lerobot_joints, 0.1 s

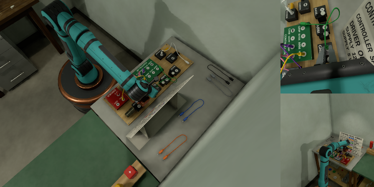R joints -16 9 106 42 69 75, 663 315 59, -15 61 -78, 97 23 0, 11. Camera 1059 23 1019, -39 18 -90, 55 84 -7
{"j1.pos": -15.7, "j2.pos": 9.2, "j3.pos": 105.8, "j4.pos": 42.4, "j5.pos": 69.3, "j6.pos": 75.1, "grip.pos": 10}

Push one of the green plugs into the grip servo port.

{"j1.pos": -15.7, "j2.pos": 9.4, "j3.pos": 105.9, "j4.pos": 42.4, "j5.pos": 69.1, "j6.pos": 75.0, "grip.pos": 0}
